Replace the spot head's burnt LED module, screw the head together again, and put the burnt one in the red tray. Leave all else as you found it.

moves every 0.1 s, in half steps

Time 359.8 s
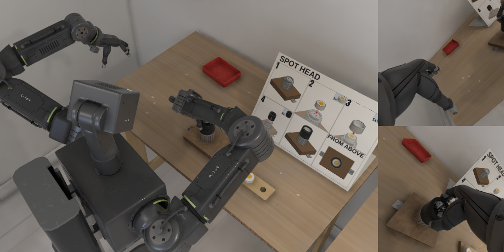C549 R509760481500600500572500569049t513508605i520570605m505569605r492534548l482534544e536694407 L430725527500600500422500438081t513510603i518411604m503410605r489410602l476412586e352691468

R499498496501432501500
R499498496500432500500
R499498496500432500500
R499496496500432500500e530510465
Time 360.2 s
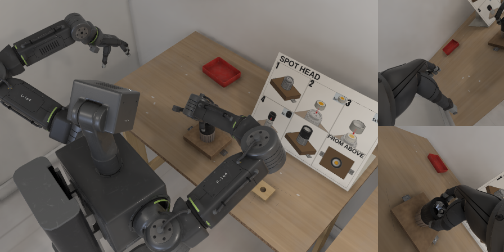C549 R509760482501600500540500591049t513508605i520571605m505570605r492534548l482534544e543696400 L429725527500600500422500438081t513510603i518411604m503410605r489410602l476412586e352691468

R499496496501432501500t499520497r500501499l500501499
R499496496501430501500
R499496496501430501500
R500496494501432501500
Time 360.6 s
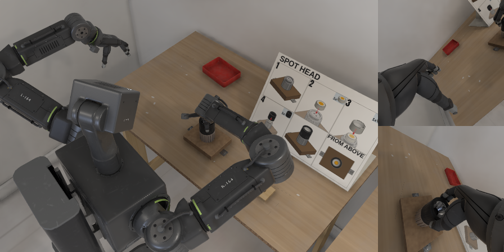C549 R509760482500600500501500600049t512509605i520571605m504570606r492535547l482535543e547698395 L429725528500600500422500438081t513510603i518411604m503410605r489410602l476412586e352691468

R500496494501432501500
R500496494500432500500
R500496494500432500500t502520497i498487499m501487497r499501500
R500496494499432501500
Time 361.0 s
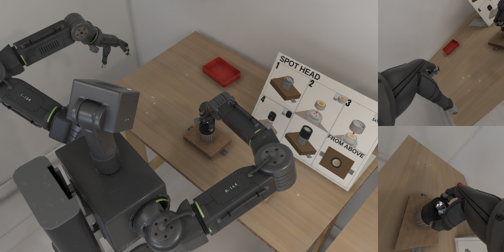C549 R509760482501600500463500593049t511509605i520571605m505570606r492535547l482535543e550704393 L429725528500600500422500438081t513510603i518411604m503410605r489410602l476412586e352691468

R500496494500432503500e501550513
R499496493500432503500
R497496494501432501500
R499496493500430500500
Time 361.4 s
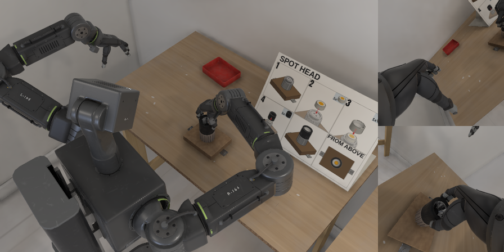C549 R509760482500600500434500575049t512509605i520571605m505571606r491536547l482535543e550712395 L429725528500600500422500438081t513510603i518411604m503410605r489410602l476412586e352690468

R500496494499430501500e475528541 Le503500503
R500496494499430501500
R500494494499432501500t503519498e465502548 Le503502503
R499496493500436500500e462488550
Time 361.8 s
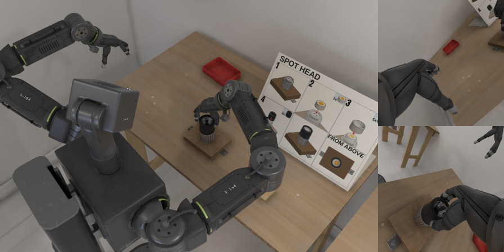C549 R509760482500600500408500539049t511510605i520571605m505571606r491536547l482535543e546717402 L429725528500600500422500438081t513510603i518411604m503410605r489410602l476412586e352690468

R499494493500444500500e464480543
R500494494500458500500
R500494494500472500500e477488526
Rt504519497 Le501502504
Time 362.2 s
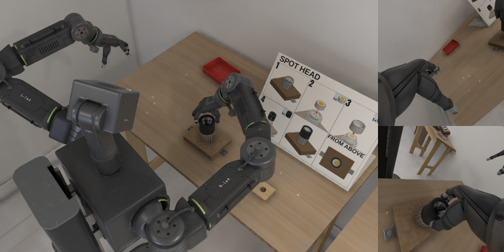C549 R509760482499600501401499514049t512509605i520571605m505571606r491536547l482535543e541714408 L429725528500600500422500438081t513510603i518411604m503410605r489410602l476412586e352691468

hold
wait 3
R499498496500500500500
hold
hold
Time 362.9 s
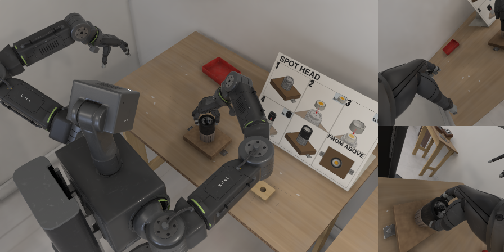C549 R509760482500600501401499511049t512509605i520571605m505570605r491536547l482535543e540714408 L429725527500600500422500438081t513510603i518411604m503410605r489410602l476412586e352691468

hold
R500498497500500500500
hold
hold
hold
R500498497500500500500
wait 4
R500496494497502500500t501510499i498494499m501494499
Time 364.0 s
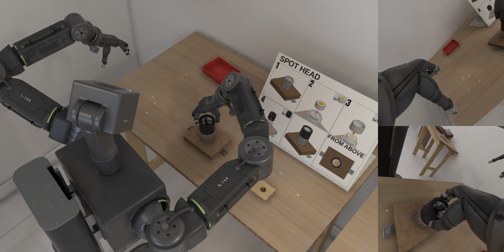C549 R509760482500600502401499510049t513508605i520571605m505570605r491536547l482535543e540715409 L429725527500600500422500438081t513510603i518411604m503410605r489410602l476412586e352691468

R503496492497506500500t500501500i500500501m500500501e501488499
R503496492497516500500t500499500i500501500m500501500
R503496492499528499500t501498500i500502500m500501500
R502498493500548500500t501498500i500501499m500501499
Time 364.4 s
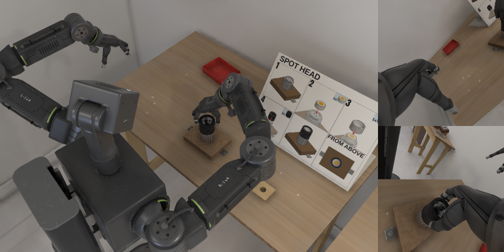C549 R509760482500600500402500520054t513507605i520573605m505573606r491536547l482535543e541713407 L429725527500600500422500438081t513510603i518411604m503410605r489410602l476412586e352691468

R500498494500568500500t500497500i500502500m500501500
R500498497501580501500t500492500i500508500m500507499r500498502l500499503e534462448
R499498496501586501500t500490500i499512500m500511499r501497503
R499498496501588501500i500508500r500500504l501498505
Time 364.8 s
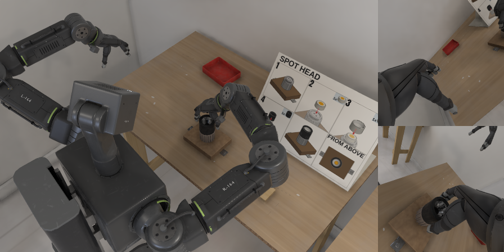C549 R510760482501600500417501556067t513500605i520581606m505579605r491534549l481534545e547707399 L430725527500600500422500438081t513510603i518411604m503410605r489410602l476412586e352691468

R496498496501588501500i500502500m500504500r500500503l500500503e499414469
R497498497501588501500i500498500r500500502l500500502
R499498496501586501500r500500502l500500501e462392496
R499498496501586501500m500499500l500500501e452400506
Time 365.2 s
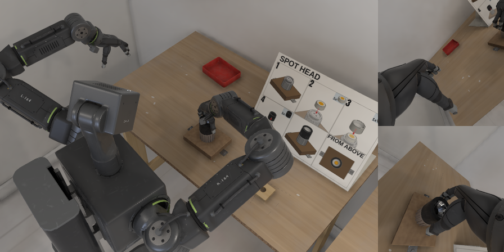C549 R509760482501600500455501589075t513496605i520583605m505583605r492534552l481533548e545692395 L429725527500600500422500438081t513510603i518411604m503410605r489410602l476412586e352691468

R497498494501586501500r500500502l500500501e451424511
R499498496501588501500l500500501e465458515
R497498497501588501500r500500502e485498516
R500498500503588500500r500500502l501499502e492516524
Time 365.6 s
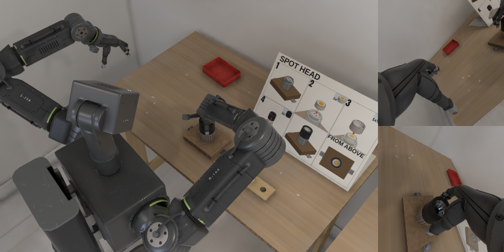C549 R509760481500600499509501600074t513496605i520583605m505583605r491534554l481533549e539683397 L429725527500600500422500438081t513510603i518411604m503410605r489410602l476412586e352691468

R500498500503590500500
R500498500501590499500l501500501
R499498499501590499500
R499498499500588497500e463518549
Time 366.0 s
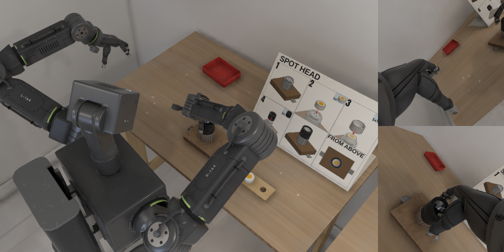C549 R509760481500600500551500586074t513496605i520583605m505583605r492534556l482533550e535684403 L429725527500600500422500438081t513510603i518411604m503410605r489410602l476412586e352691468

R497498497499588499500e477544550
R499500496500586500500e482558549
R499500496500580500500e465530548
R499502496500566500500e451500538
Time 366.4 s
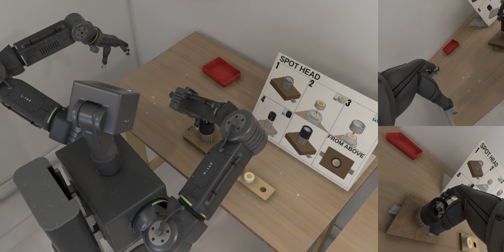C549 R509760482500600501585500552074t513496605i520583605m505583605r492534556l482533550e531690410 L430725527500600500422500438081t513510603i518411604m503410605r489410602l476412586e353691468

R499500496499548499500e449482530
R499498496499528499500
hold
hold
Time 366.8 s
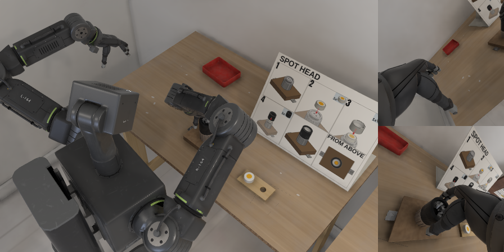C549 R509760481501600500595499533074t513496605i520583605m505583605r492534556l482533550e525688414 L429725527500600500422500438081t513510603i518411604m503410605r489410602l476412586e352691468

hold
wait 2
Rt500505500i500495500m500495500
hold
Ri500495500m500495500
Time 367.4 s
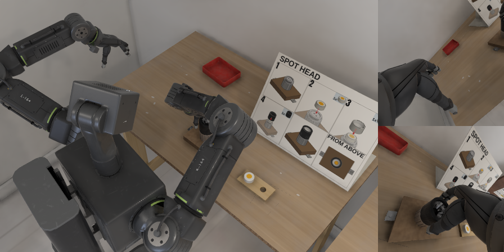C549 R509760481501600500595499532070t513498605i520580605m505581605r492534556l482533550e524688414 L429725527500600500422500438081t513510603i518411604m503410605r489410602l476412586e352691468

Rt499504500i500495500m500495500
Rt499504500i500495500m500495500
Rt500504500i500495500m500495500
Rt500504500i500495500m500495500
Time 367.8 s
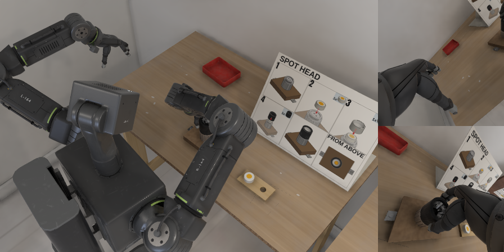C549 R509760481501600500595500532058t512503605i520574605m505575605r492534556l482533550e524688414 L429725527500600500422500438081t513510603i518411604m503410605r489410602l476412586e353691468

Rt500504500i500495500m500495500
Rt500504500i500495500m501495500
Rt500499500i500501500m501495500
Rt500504500i500498500m500499500
Rt501512499i499494499m500495499r500500498l500500498
Rt501521498i499490499m499492498
Rt501522497i499489499m500490498r500500497
Rt501523497i499487499m500488498l501500498
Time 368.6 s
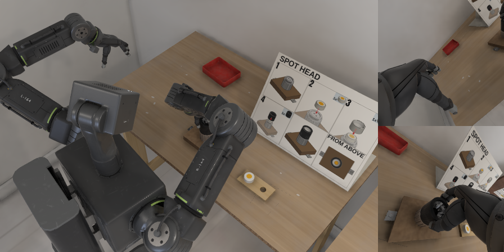C549 R509760481501600500595500532050t512507604i520570605m505569605r492534554l482533549e524688414 L429725527500600500422500438081t513510603i518411604m503410605r489410602l476412586e352691468

Rt502522497r500500498
Rr500500498l501500498
R499500499500492500500r500500498l500500498
R497500497500480500500e522512491
R497500497500460500500r500500498l500500498e542524481
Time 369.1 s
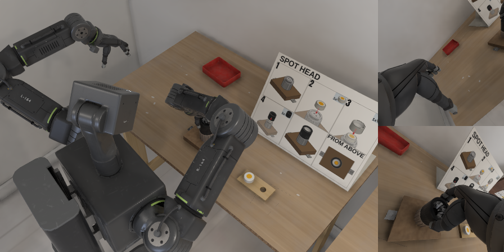C549 R509760481501600500593499536049t512507604i520570605m505569605r492534551l482533546e525688413 L429725527500600500422500438081t513510603i518411604m503410605r489410602l476412586e353691468

R497498497501446501500e558536472
R497498497501436501500e563536465
R497498497501432501500r500501498l500501499
R497498497500432500500
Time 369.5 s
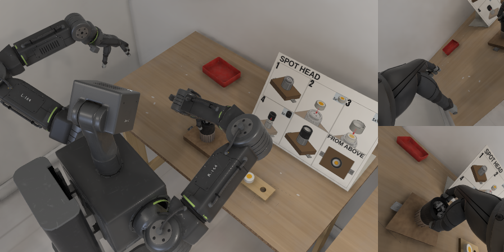C549 R509760481500600500576500565049t512508604i520570605m505569605r492534549l482533544e535693408 L430725527500600500422500438081t513510603i518411604m503410605r489410602l476412586e352691468

R497498497500432500500
R497498497500432500500
R497498494501432501500
R497498494501430501500
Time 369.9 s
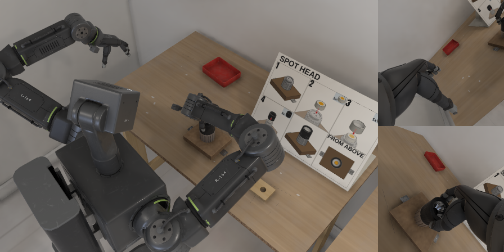C549 R509760482501600500546500589049t512508604i520570605m505569605r492535548l482534544e542695401 L430725527500600500422500438081t513510603i518411604m503410605r489410602l476412586e352691468

R497498494500430500500
R497498494500430500500
R497496494500432500500
R497496494500432503500
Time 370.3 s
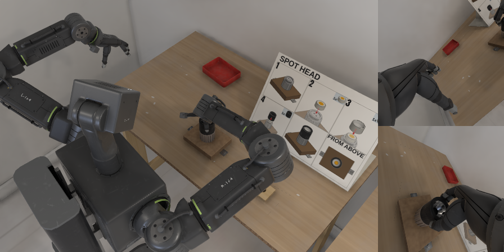C549 R509760482501600500508500600049t512509604i520571605m504570605r492535548l482534544e547698396 L429725528500600500422500438081t513510603i518411604m503410605r489410602l476412586e352691468

R497496494500432503500
R497496494501432501500
R497496494501432501500
R497496494500432500500t504520497i499485498m501487497r500501499l500501499
